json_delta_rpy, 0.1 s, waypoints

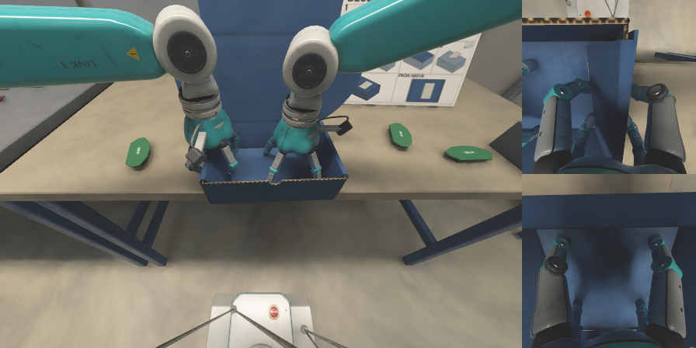R 419 -66 813, 0 0 -100, -73 69 0, 126, tips 0 -72 124, 72 0 123, 0 72 123, -73 0 124. L 412 93 833, 0 0 -100, -73 68 0, 55, tips 0 33 122, 36 0 122, 0 -35 122, -31 0 122. Base. Head 0 50. Camera 151 0 1109, 64 0 -77, 0 -100 0

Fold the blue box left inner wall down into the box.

{"right": {"position": {"x": -0.4, "y": -0.8, "z": -9.7}, "rotation": {"roll": -0.2, "pitch": 0.4, "yaw": -0.6}, "grip": 0.92, "thumb": {"thumb_x": 0.0, "thumb_y": 4.0, "thumb_z": 1.6}, "index": {"index_x": -9.0, "index_y": 0.0, "index_z": 2.0}, "middle": {"middle_x": 0.0, "middle_y": -6.0, "middle_z": 2.0}, "ring": {"ring_x": 2.9, "ring_y": 0.0, "ring_z": 0.0}}, "left": {"position": {"x": 1.1, "y": 0.4, "z": -3.5}, "rotation": {"roll": -0.2, "pitch": -0.4, "yaw": 0.0}, "grip": 0.43, "thumb": {"thumb_x": 0.0, "thumb_y": 0.0, "thumb_z": 0.1}, "index": {"index_x": -1.1, "index_y": 0.0, "index_z": 0.0}, "middle": {"middle_x": 0.0, "middle_y": 1.2, "middle_z": 0.0}, "ring": {"ring_x": 1.0, "ring_y": 0.0, "ring_z": 0.5}}, "head": {"pan": -0.2, "tilt": -0.6}}
